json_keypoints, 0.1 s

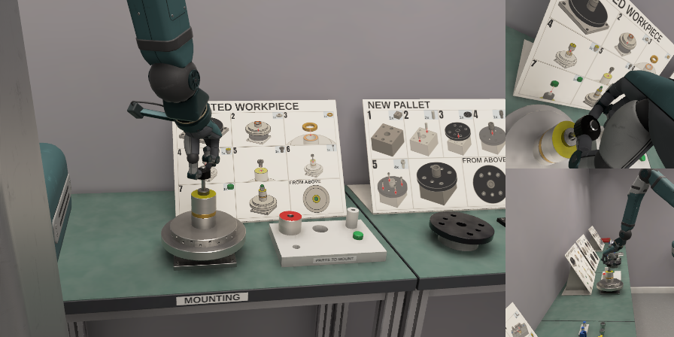R 459 -301 173, 1 0 -100, 78 -63 1, 14, tips 16 26 107, 17 66 108, 6 45 63. Camera -328 -173 483, 90 -26 -35, -27 -96 3
{"arm": {"points": [457.9, -300.6, 292.8, 445.3, -290.3, 172.6, 472.1, -311.9, 172.9], "thumb": [16.4, 26.2, 107.0], "index": [17.4, 65.9, 108.3], "middle": [6.2, 45.3, 62.9]}}

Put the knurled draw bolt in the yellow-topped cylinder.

{"arm": {"points": [456.9, -299.9, 274.7, 450.2, -294.3, 154.6, 465.7, -306.9, 154.8], "thumb": [16.4, 35.2, 103.8], "index": [19.6, 54.0, 102.4], "middle": [6.2, 45.4, 63.0]}}
